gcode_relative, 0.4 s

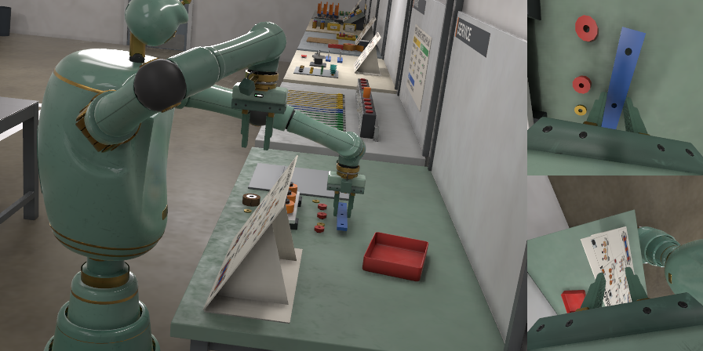R 384 -238 378, 0 1 -100, -100 4 0, 36. L 623 367 31, 0 1 -100, 100 -2 0, 30. Base. Camera 490 -1731 769, -5 95 -30, 99 8 9

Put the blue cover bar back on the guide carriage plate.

T2 G91 G1 X-47.1 Y6.8 Z66.0 A0.0 B0.0 C0.0 S15.6
